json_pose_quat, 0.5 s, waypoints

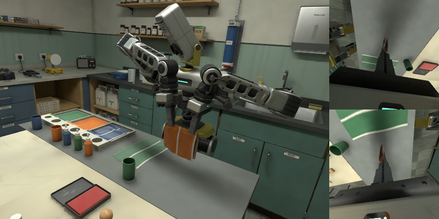R 382 123 169, 1 17 -98, -100 3 0, 3. L 384 216 169, 0 -18 -98, 100 -3 0, 2. Base. Camera 1024 499 466, -80 -51 -31, -56 83 7
{"right": {"position": [0.382, 0.123, 0.169], "rotation": [0.063, -0.693, 0.715, 0.061], "gripper": 0.003}, "left": {"position": [0.384, 0.216, 0.169], "rotation": [0.064, 0.716, 0.692, -0.063], "gripper": 0.002}, "base": [0.000, 0.000, 0.000]}

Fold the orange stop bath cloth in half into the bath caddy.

{"right": {"position": [0.382, 0.123, 0.172], "rotation": [0.064, -0.697, 0.712, 0.058], "gripper": 0.000}, "left": {"position": [0.384, 0.216, 0.172], "rotation": [0.063, 0.712, 0.697, -0.064], "gripper": 0.000}, "base": [0.000, 0.000, -0.001]}
